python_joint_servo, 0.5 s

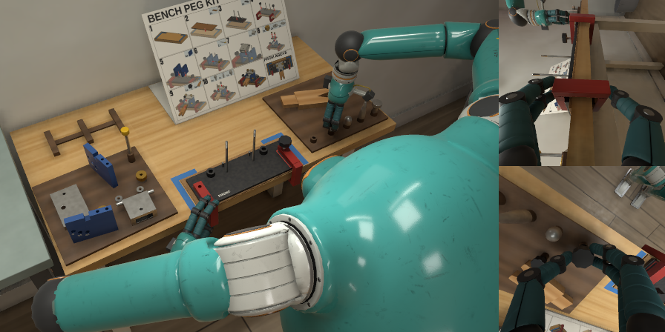R joints 71 72 -66 107 82 -79 -72, 451 -286 57, 0 -1 -100, -55 83 -1, 24, tips 0 -21 145, 12 19 146, -12 20 146. L joints 50 60 -99 94 -118 -53 169, 397 124 -13, 52 -86 0, 1 0 -100, 73, tips 0 45 146, 12 -45 147, -12 -45 147. Torso joints 461. Base. Camera -203 425 934, 54 -37 -75, -53 -85 3
right.servo_j([1.232, 1.255, -1.153, 1.864, 1.425, -1.378, -1.261])
right.gripper.move(0.024)
right.move_thumb(0.000, -0.021, 0.145)
right.move_index(0.012, 0.019, 0.146)
right.move_middle(-0.012, 0.020, 0.146)
left.servo_j([0.873, 1.043, -1.724, 1.646, -2.062, -0.927, 2.951])
left.gripper.move(0.073)
left.move_thumb(0.000, 0.045, 0.146)
left.move_index(0.012, -0.045, 0.147)
left.move_middle(-0.012, -0.045, 0.147)
torso.move(0.461)
base.move(0.000, 0.000, 0.000)

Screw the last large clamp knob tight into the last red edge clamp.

right.servo_j([1.298, 1.260, -1.156, 1.890, 1.472, -1.421, -1.265])
right.gripper.move(0.009)
right.move_thumb(0.000, 0.000, 0.136)
right.move_index(0.012, 0.003, 0.140)
right.move_middle(-0.012, 0.004, 0.141)
left.servo_j([0.868, 1.046, -1.718, 1.660, -2.049, -0.919, 2.936])
left.gripper.move(0.055)
left.move_thumb(0.000, 0.020, 0.142)
left.move_index(0.012, -0.024, 0.144)
left.move_middle(-0.012, -0.024, 0.145)
